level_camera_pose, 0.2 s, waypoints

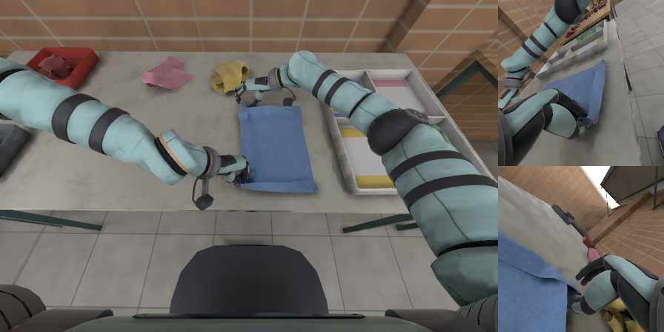R -12 421 463, -37 93 6, -91 -38 15, 33, tips 13 16 104, 18 62 105, 3 62 105. L -24 410 165, 11 98 -14, -78 0 -62, 0, tips 11 -36 103, 18 -45 105, 4 -45 104. Base. Head 0 49. Camera 446, 0 89 46, 100 0 0
R497605366463593506409462515033t500500500i500500500m500500500 L494602291511598486422500438000t500500500i500500500m500500500 B500500500 E500500

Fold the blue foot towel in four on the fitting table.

R497607366463593506409462515034i499500500 Lt503487494i499509496m500505498
